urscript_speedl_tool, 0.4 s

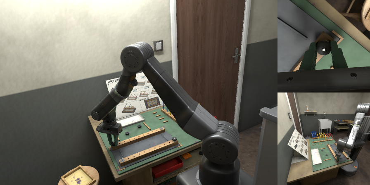R -204 637 882, 0 100 0, -92 0 38, 25. Base. Camera 690, -4 37 93, 99 10 0

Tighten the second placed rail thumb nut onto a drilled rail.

speedl(in_tool([0.001, -0.001, 0.000, -0.01, 0.01, 1.18]), a=5)
rq_move(254)
set_base([0.000, 0.000, 0.000])
